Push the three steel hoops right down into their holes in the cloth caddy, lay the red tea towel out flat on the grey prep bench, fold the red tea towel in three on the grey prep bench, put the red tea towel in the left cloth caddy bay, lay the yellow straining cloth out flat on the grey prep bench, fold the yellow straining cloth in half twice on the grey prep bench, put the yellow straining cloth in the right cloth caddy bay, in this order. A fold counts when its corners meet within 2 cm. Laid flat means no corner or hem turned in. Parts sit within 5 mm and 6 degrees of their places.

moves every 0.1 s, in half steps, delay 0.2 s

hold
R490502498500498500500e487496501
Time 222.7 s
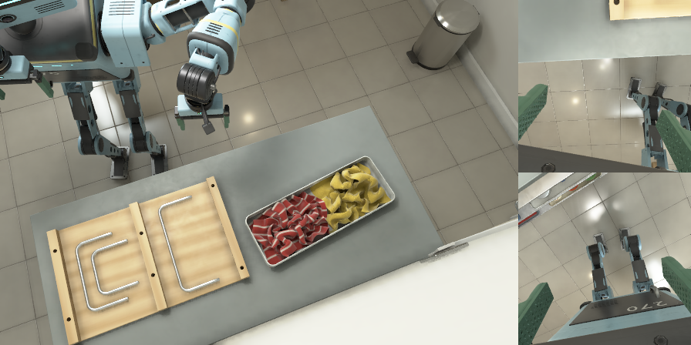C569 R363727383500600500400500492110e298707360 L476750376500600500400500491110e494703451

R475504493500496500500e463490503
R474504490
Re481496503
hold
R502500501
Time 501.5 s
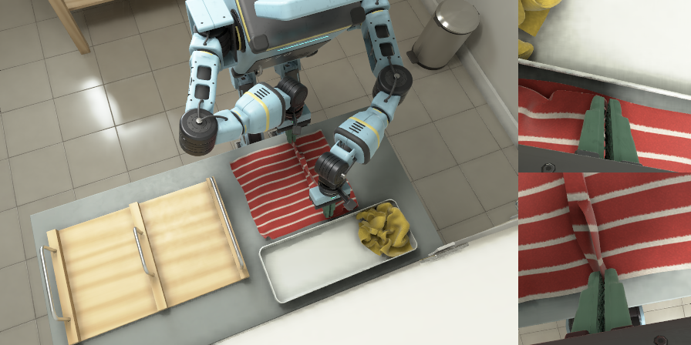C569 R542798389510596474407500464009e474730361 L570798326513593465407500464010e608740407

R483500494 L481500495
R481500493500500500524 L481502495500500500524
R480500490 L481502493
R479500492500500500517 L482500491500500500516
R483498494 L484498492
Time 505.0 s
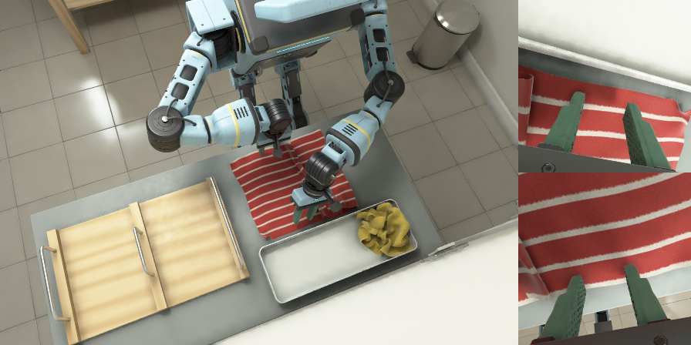C569 R523800381495600495407493464040e452734365 L549798321487588455411469466040e605746406

R484448496 L499444508
R488464498 L500460506
hold
R500500500
hold
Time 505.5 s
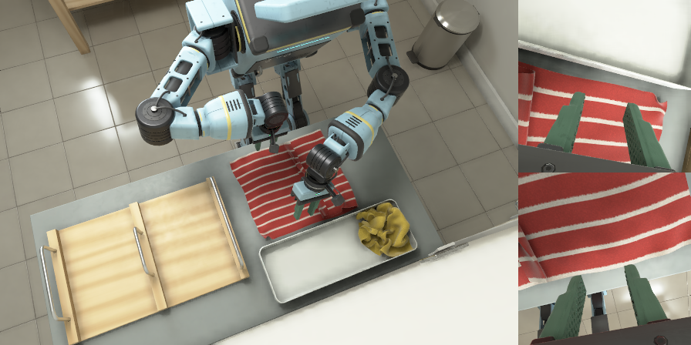C569 R520790380495600494407493464040e447728367 L549787323487588455411469466040e606740406

R501498498 L502500501
R499496491 L507498509
R498494484501500498500 L514498520503502497491
R495490474503502497500 L521500529504502495500
R491484469503500497504 L526500538507500494489
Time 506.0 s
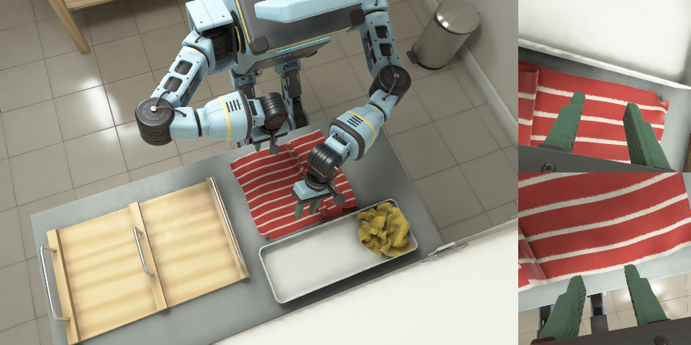C569 R520790379495600494407493464040e447728367 L549787323487588455411469466040e607740406

R488478459503500497500 L533500549509500493500
R487476450504500495500 L540498558510502491491e553482514
R487476450506500496500 L545498562510502491500
R490476449504500495500e484492509 L544498564510502491500
R494478444 L526506561511502494500
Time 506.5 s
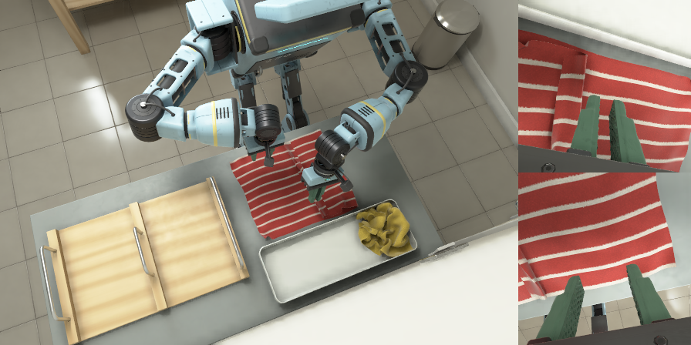C569 R517785370498600498407497464044e441729370 L557787335492592461409477465012e618738409

R499480435500500500503 L506514558510500495496
R500486434 L497520557510500495500
R500484434500500500495 L496512554508500497494
R499484435 L496512554508502497500
R500486440 L493514551508502497500
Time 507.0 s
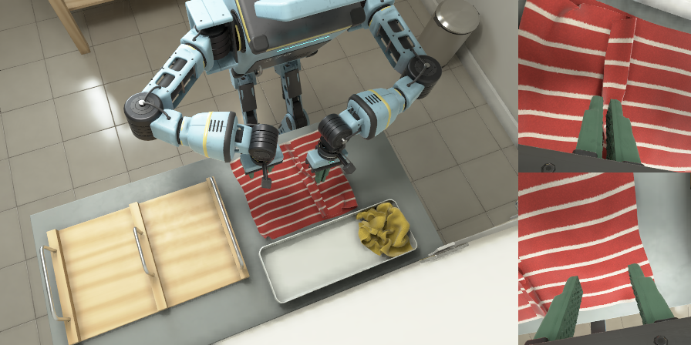C569 R516779353500600500407500464047e441727370 L563789351497595469408486464006e628736412

R499492463 L495518530505500498500
R499496487 L498522512
L499526504
R500500500 L499528504
L499528502e498508499
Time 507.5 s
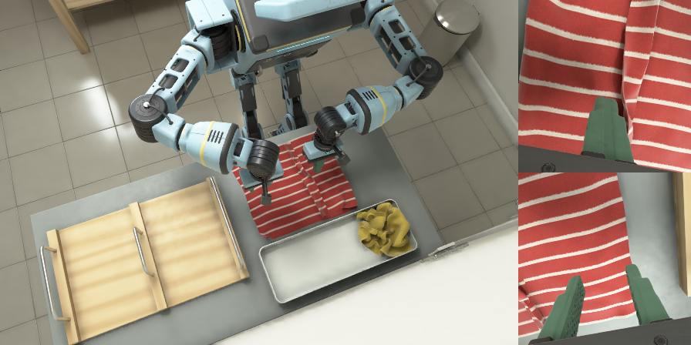C569 R515776341500600501407500464043e444727369 L562793361499596473407489464000e630738413

L497526501
L489516496
L478506491
L469500490
L469502490
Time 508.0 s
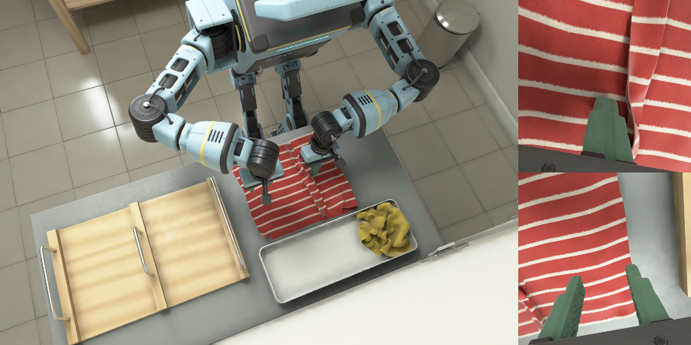C569 R515776341500600500407500464043e444727369 L560800361499596474407489464000e629741413

L470502489
L475500486
L488498480498500499500
L502498473496500500500
L510500469494500500500
